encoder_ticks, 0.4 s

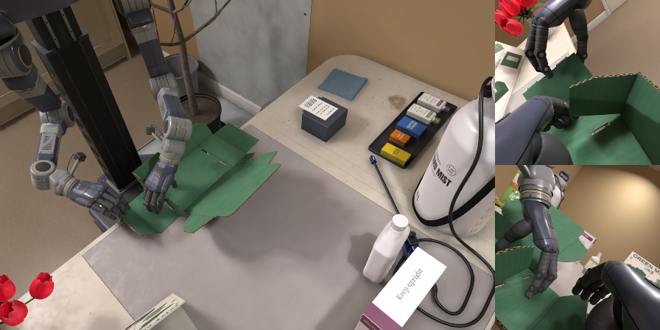R joints 39 -12 -7 104 69 -57 -76, 463 -226 808, 57 24 -79, 73 30 62, 51, tips 15 12 124, 21 77 126, 4 78 125, -13 79 122, -28 80 109. L joints -22 36 -6 64 34 -78 -57, 489 -98 766, 1 0 -100, -11 99 -1, 87, tips 15 5 124, 21 -98 125, 5 -98 124, -13 -99 122, -27 -98 106. Torso joints 536. Base. Camera 1198 -370 1719, -48 43 -76, 72 69 -6
2490,1916,1971,3236,2830,1397,1178,51,15,12,124,21,77,126,4,78,125,-13,79,122,-28,80,109,1803,2456,1976,2778,2440,1158,1401,87,15,5,124,21,-98,125,5,-98,124,-13,-99,122,-27,-98,106,536,0,0,2048

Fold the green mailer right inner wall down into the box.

2458,1894,1926,3303,2728,1449,1288,33,15,18,124,21,77,126,4,78,125,-12,78,122,-28,80,109,1802,2457,1973,2764,2432,1158,1402,88,15,5,124,21,-98,125,3,-98,126,-12,-98,122,-28,-99,105,536,0,0,2048
